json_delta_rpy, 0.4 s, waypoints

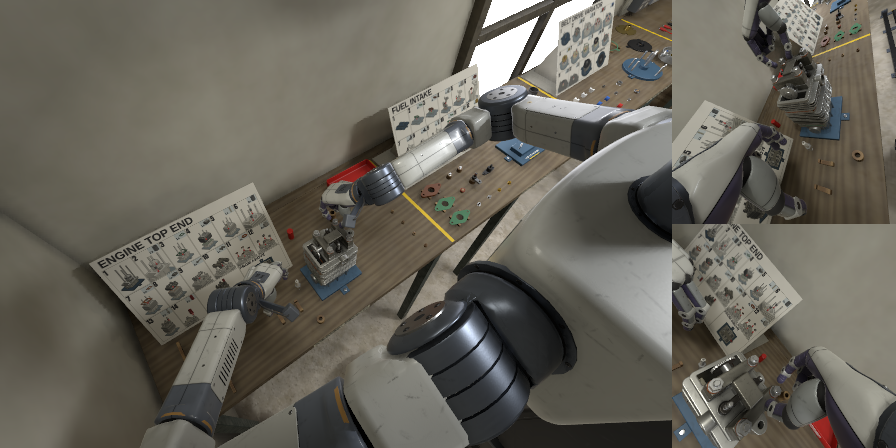R 482 67 225, 1 0 -100, 93 37 0, 16, tips 23 25 125, 21 67 126, 7 44 74, -10 40 66, -21 39 60. L 417 297 169, 0 0 -100, -67 74 0, 81, tips 15 2 124, 24 -95 125, 6 -95 125, -10 -40 66, -22 -39 59. Base. Camera 88 344 950, 44 -31 -84, -58 -82 0

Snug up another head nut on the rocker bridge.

{"right": {"position": {"x": -0.2, "y": 0.2, "z": 4.0}, "thumb": {"thumb_x": -0.1, "thumb_y": -0.1, "thumb_z": -0.1}, "index": {"index_x": -0.1, "index_y": -0.4, "index_z": 0.0}, "middle": {"middle_x": 0.0, "middle_y": 0.0, "middle_z": 0.1}, "ring": {"ring_x": -0.2, "ring_y": -0.2, "ring_z": -0.7}, "little": {"little_x": 0.5, "little_y": 0.0, "little_z": 0.0}}, "left": {"position": {"x": -0.1, "y": -0.1, "z": 0.0}, "thumb": {"thumb_x": 0.2, "thumb_y": 0.3, "thumb_z": 0.3}, "middle": {"middle_x": 0.0, "middle_y": 0.2, "middle_z": 0.0}, "ring": {"ring_x": -0.1, "ring_y": -0.1, "ring_z": -0.7}, "little": {"little_x": 1.1, "little_y": 0.6, "little_z": 0.2}}, "base": {"forward": 0.0, "left": 0.2, "turn_left": 0.0}}
